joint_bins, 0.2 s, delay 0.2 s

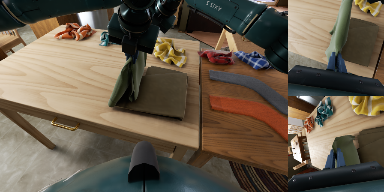R joints 92 17 -79 63 -93 60 64, 664 -3 1025, 45 48 -76, -16 -79 -59, 8. L joints 103 18 -85 100 81 -101 67, 472 37 1026, 38 13 -92, -19 -96 -22, 6. Torso joints 334. Base. Head 0 48. Camera 108 0 1260, 67 0 -74, 0 -100 0

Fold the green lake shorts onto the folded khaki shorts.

122 138 129 138 127 122 128 13 125 119 124 125 124 128 135 2 128 128 128 128 128 128
